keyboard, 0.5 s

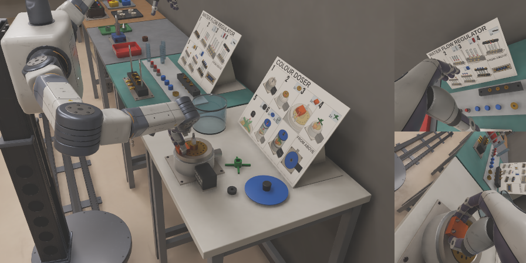R -57 718 999, 19 98 9, -40 -1 92, 31, tips 15 22 124, 23 68 125, 6 68 125, -10 42 56, -22 42 51. L -133 425 1543, 0 100 0, -73 0 -68, 96, tips 15 12 123, 21 -106 124, 4 -106 125, -13 -107 122, -28 -104 102. Base. Camera 809, 0 55 83, 100 0 0

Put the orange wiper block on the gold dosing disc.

R> d1 r20 z14 thumb 0 -16 2 index 1 12 1 middle 0 14 2 ring 1 -2 3 little -1 -1 2
